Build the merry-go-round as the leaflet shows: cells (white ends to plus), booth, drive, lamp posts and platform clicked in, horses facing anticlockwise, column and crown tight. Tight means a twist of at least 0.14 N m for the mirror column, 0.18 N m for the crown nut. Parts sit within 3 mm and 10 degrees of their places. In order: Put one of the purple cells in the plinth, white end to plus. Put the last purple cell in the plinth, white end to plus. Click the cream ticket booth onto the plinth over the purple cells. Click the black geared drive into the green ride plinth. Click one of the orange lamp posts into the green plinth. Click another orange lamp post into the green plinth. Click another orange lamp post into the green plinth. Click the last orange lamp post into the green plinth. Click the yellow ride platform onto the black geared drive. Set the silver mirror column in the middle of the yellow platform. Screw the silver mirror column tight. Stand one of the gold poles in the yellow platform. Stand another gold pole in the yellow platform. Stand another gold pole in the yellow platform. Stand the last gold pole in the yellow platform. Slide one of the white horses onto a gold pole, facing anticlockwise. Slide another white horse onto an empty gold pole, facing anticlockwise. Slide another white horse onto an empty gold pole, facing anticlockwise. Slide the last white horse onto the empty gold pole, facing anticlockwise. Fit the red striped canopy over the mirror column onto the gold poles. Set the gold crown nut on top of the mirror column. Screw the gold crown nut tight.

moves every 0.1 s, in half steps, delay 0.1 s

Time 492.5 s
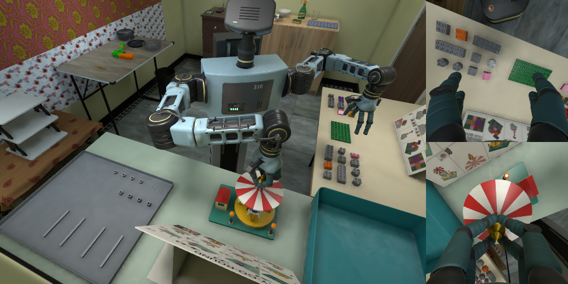C544 R540648357501600501433500574000t519494630i519507630m481505629r481494630e465607369 L660659444500600501506499600112t519566631i519434631m481434631r481566631e629617513

hold
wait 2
R498500502
R498504502
R498508504
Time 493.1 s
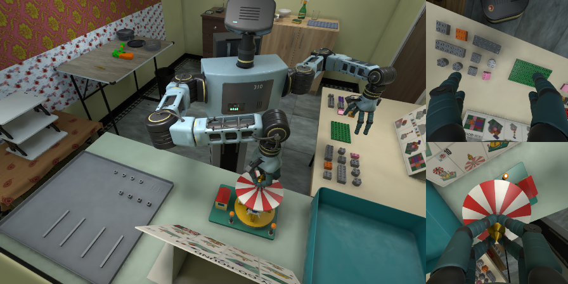C544 R540648357501600501433500574000t519494630i519507630m481505629r481494630e465607369 L660659444500600501506499600112t519566631i519434631m481434631r481566631e629617513

R498512504
R498514504
R498514502
R498512502
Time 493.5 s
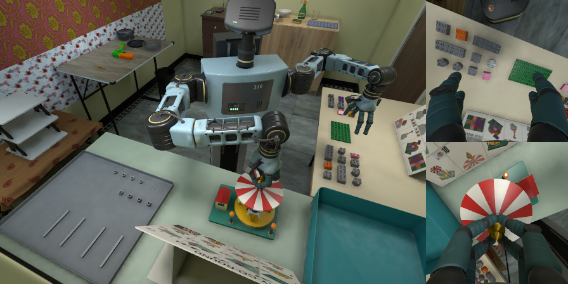C544 R540650357501600501433500574000t519494630i519507630m481505629r481494630e465608369 L660659444500600501506499600112t519566631i519434631m481434631r481566631e629617513

R498512502
R498512502
R498498502t499506497i500490496m500491496r500509496
Rt499507497i500490495r500510496
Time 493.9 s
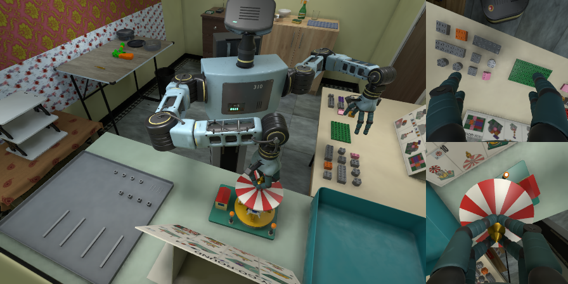C544 R540651357501600500433500574000t519494630i519507630m481505629r481494629e465609369 L660659444500600501506499600112t519566631i519434631m481434631r481566631e629617513

hold
hold
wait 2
R498500502500504500500
R498500502500540500500
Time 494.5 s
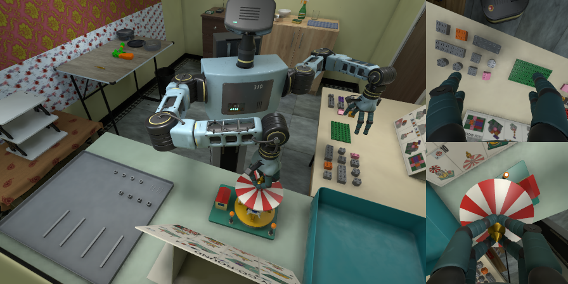C544 R540651357501600501433500574000t519495630i519507630m481505629r481495630e465609369 L660659444500600501506499600112t519566631i519434631m481434631r481566631e629617513

R498500502500584500500
R498502502500622500500
R498500502500638500500t499507497i500488495m500489495r500511495
R498500502500644500500
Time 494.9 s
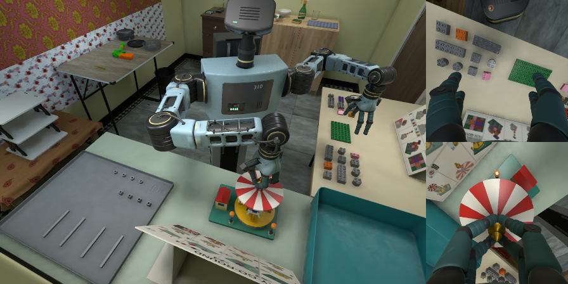C544 R540651357501600500463500593000t519495630i519507630m481505629r481495630e465609369 L660659444500600501506499600112t519566631i519434631m481434631r481566631e629617513

R498500502500644500500
R496502502500646500500t499508497
R496500502500644500500
R496500502500646500500
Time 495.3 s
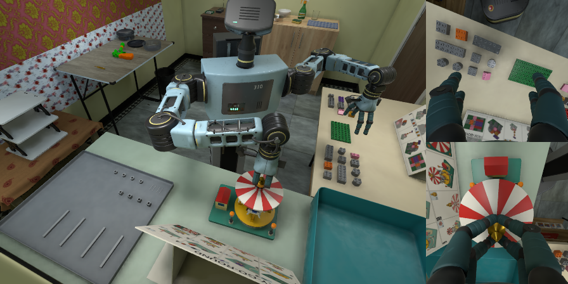C544 R540651357501600499541500591000t519494630i519507630m481505629r481495630e465609369 L660659444500600501506499600112t519566631i519434631m481434631r481566631e629617513

R498500502500646500500
R496500502500646498500
R496500504500644498500
R496500504500644498500
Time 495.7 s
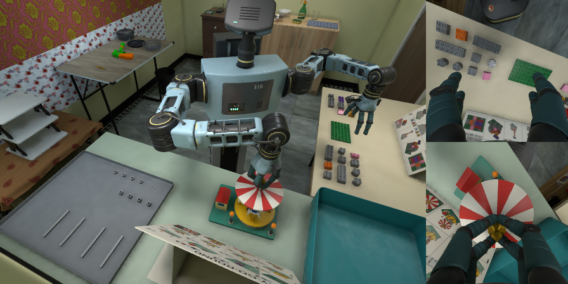C544 R539651357500600499594501533000t519495630i519507630m481505629r481495630e465609369 L660659444500600501506499600112t519566631i519434631m481434631r481566631e629617513

R498500504500644500500
R498500504500646500500
R498502504500646500500
R498500504500646500500t499508496i500487493r500511494
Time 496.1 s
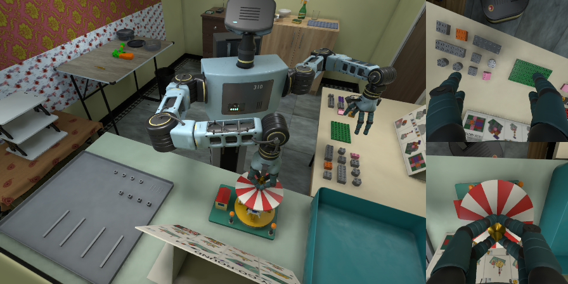C544 R539651357499600499589500455000t519495630i519507630m481505630r481495630e465609369 L660659444500600501506499600112t519566631i519434631m481434631r481566631e629617513

R498500504500646500500
R498500504500644500500
R498500504500644500500
R498500502500644500500
